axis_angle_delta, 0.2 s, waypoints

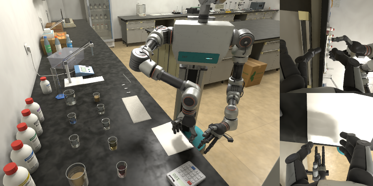R 602 -53 43, 0 0 -100, -69 -73 0, 74, tips 0 -46 145, 23 44 146, 0 45 147, -23 45 146. L 560 59 3, 70 -71 0, 0 0 100, 28, tips 0 24 145, 23 -102 129, 0 -22 147, -23 -103 129. Base. Camera 1310 -126 706, -84 -20 -51, -22 97 -1

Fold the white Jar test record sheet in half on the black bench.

right position: -4.1 -2.6 0.6; rotation: -0.09 0.99 0.09 0.1; gripper: 7.3; thumb: 0.0 -0.1 0.1; index: 0.0 0.0 0.0; middle: 0.0 0.0 0.0; ring: 0.0 0.0 0.1
left position: -0.2 -0.1 0.1; rotation: 0.59 -0.19 0.79 0.2; gripper: 2.9; thumb: 0.0 0.0 0.0; index: 0.0 0.0 0.0; middle: 0.0 0.0 0.0; ring: 0.0 0.0 0.0
base: 0.0 0.0 0.0
